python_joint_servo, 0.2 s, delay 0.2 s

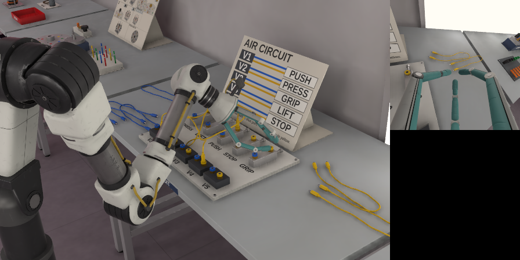R joints 15 1 9 115 135 98 -41, 545 -434 159, 24 -73 -64, -97 -24 -8, 23, tips 0 -18 199, 16 9 199, -15 9 199. Torso joints 518. Base. Camera -669 -833 902, 78 41 -48, 43 -90 -7
arm.servo_j([0.257, 0.015, 0.155, 2.015, 2.354, 1.706, -0.715])
arm.gripper.move(0.023)
arm.move_thumb(0.000, -0.018, 0.199)
arm.move_index(0.016, 0.009, 0.199)
arm.move_middle(-0.015, 0.009, 0.199)
torso.move(0.518)
base.move(0.000, 0.000, 0.000)

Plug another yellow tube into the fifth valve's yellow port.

arm.servo_j([0.515, -0.067, 0.513, 1.824, 2.350, 1.760, -0.833])
arm.move_index(0.015, 0.009, 0.199)
